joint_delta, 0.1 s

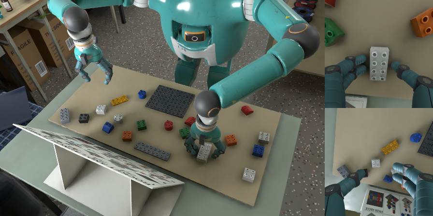R joints 109 74 -63 102 101 -100 -51, 507 -234 159, 0 0 -100, -27 96 0, 54, tips 0 -36 146, 12 35 146, -12 35 146. L joints 119 58 -99 82 105 -73 -44, 592 192 25, 0 0 -100, 0 100 0, 49, tips 0 34 145, 12 -32 146, -12 -32 146. Torso joints 382. Base. Camera 1056 305 784, -59 -31 -75, -38 92 -8

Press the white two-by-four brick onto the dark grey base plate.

R501498500498500499499501t500500500i500500500m500500500 L495498498497498503498499t500500500i500500500m500500500 B500500500
